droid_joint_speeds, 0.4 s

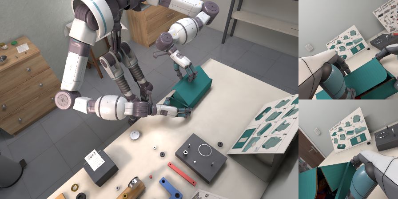R joints 20 47 -22 112 79 -28 34, 600 -145 44, 3 89 -46, 100 -3 0, 119, tips 22 -20 148, 29 131 153, 6 126 156. L joints 84 34 -91 135 10 -99 93, 553 -14 139, 29 -1 -96, -96 1 -29, 49, tips 21 -24 153, 30 -93 154, 6 -94 154. Torso joints 511. Base. Camera 946 -709 907, -47 44 -77, 76 64 -10

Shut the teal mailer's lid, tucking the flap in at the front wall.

[0.00, 0.00, 0.00, 0.00, 0.00, 0.00, 0.00, 0.05, 0.000, 0.000, 0.000, 0.000, 0.000, 0.000, 0.000, 0.000, 0.000, 0.00, 0.00, 0.03, -0.06, 0.08, 0.05, -0.03, 0.75, 0.000, -0.008, -0.002, -0.002, 0.006, -0.002, 0.000, 0.009, -0.002, 0.000, 0.000, 0.000, 0.000]
